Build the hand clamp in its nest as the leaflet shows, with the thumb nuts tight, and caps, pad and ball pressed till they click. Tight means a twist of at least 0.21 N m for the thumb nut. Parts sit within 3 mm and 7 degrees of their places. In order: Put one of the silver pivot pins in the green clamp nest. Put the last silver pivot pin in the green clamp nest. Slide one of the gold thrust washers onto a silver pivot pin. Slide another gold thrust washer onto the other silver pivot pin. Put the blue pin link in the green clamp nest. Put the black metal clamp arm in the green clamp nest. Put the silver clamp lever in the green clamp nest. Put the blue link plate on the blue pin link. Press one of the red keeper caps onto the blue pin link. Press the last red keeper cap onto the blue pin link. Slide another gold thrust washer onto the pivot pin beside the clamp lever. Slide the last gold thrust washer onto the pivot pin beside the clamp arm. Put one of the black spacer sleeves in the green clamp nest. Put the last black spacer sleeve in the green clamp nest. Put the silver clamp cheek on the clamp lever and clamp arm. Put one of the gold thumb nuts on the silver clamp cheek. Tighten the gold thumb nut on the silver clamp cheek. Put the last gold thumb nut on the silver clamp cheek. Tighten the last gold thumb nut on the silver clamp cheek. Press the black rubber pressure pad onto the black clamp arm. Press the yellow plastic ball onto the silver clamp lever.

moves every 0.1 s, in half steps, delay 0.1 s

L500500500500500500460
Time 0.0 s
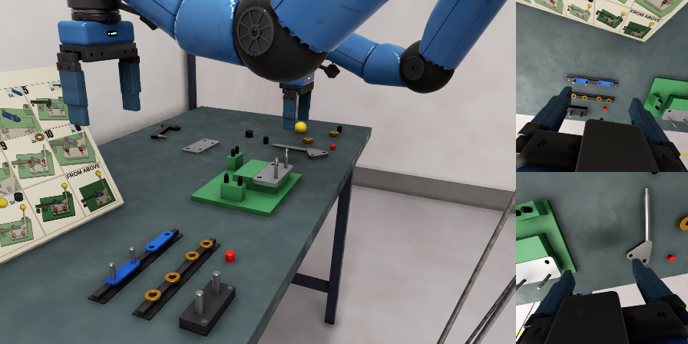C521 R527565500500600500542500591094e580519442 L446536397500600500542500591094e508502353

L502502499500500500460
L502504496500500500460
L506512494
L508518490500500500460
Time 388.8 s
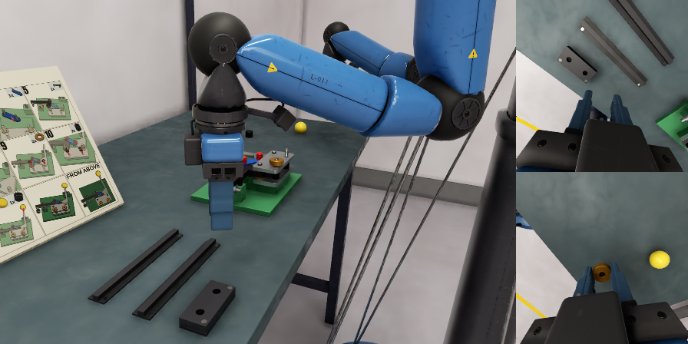C521 R556571548500600500422500563028e598527482 L490566374500600500483500599032e567526388

R477492450500464500500
R477492453498464501500
R478492455498464501500
R478492455500464500500
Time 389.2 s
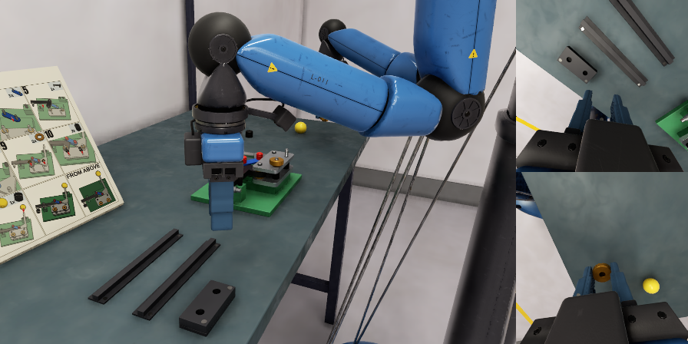C521 R551569537500600500408500539028e602527478 L490566374500600500483500599032e567526388

R478492455500464500500
R478492452498464501500
R478492448498464501500
R478492448500464500500
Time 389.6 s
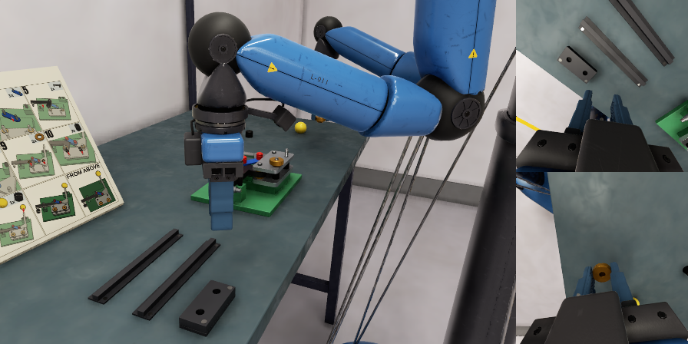C521 R546568526500600500401500512028e606527477 L490566374500600500483500599032e567526388

R476494449500464500500
R477494450498464501500
R477492453498464501500
R478494452498466501500
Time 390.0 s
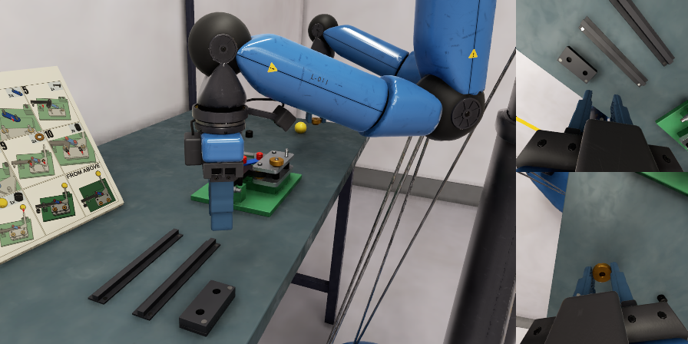C521 R541566515500600501401500484028e609527477 L490566374500600500483500599032e567526388

R477496450500466500500
R479498449500464500500
R479498449498464501500
R480496451497464499500
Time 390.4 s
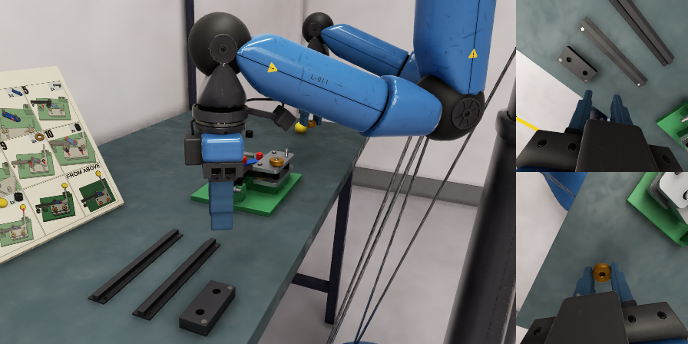C521 R536566504500600501409500458028e610527479 L490566374500600500483500599032e567526388

R480496451499464498500
R480496451500464500500
R480498451498464501500
R477500453498464501500
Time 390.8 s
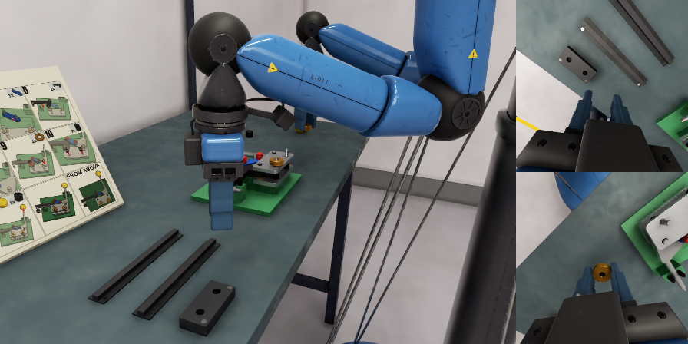C521 R532565493500600501424501434028e608527482 L490566374500600500483500599032e567526388

R475500454498466501500
R476498456500466500500
R477496458500468500500
R481498460498470501500
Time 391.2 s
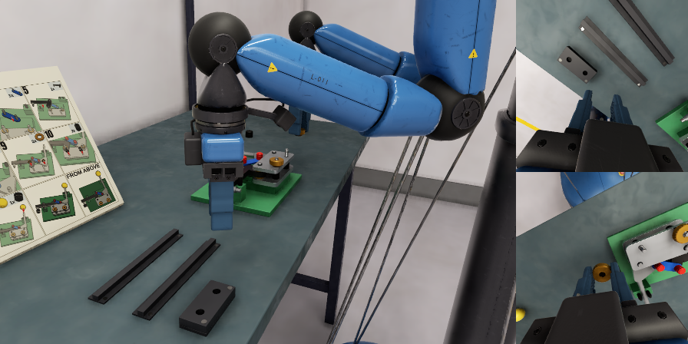C521 R527565484500600501442501419028e604527484 L490566374500600500483500599032e567526388

R483500463498472501500
R485500467500476500500
R486500468500478500500
R489502472499480498500
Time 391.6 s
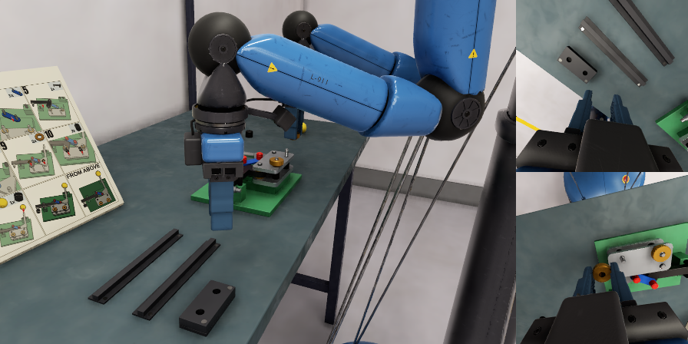C521 R523565475500600501463501407028e600527484 L490566374500600500483500599032e567526388

R491502475499482498500
R493500478498484501500
R494498480498488501500
R493498486500492500500
